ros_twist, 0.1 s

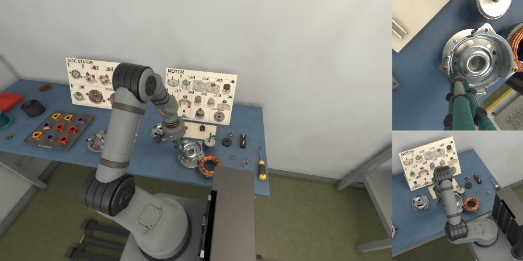R 125 -404 62, -12 -1 -99, -99 -1 12, 10. Base. Camera -46 92 816, 12 -64 -76, -98 -18 0

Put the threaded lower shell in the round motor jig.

twist: {linear: {x: 0.006, y: 0.001, z: -0.009}, angular: {x: 0.02, y: -0.07, z: -0.02}}
gripper: {position: 0.000}
cmd_vel: {linear: {x: 0.000, y: 0.000}, angular: {z: 0.00}}
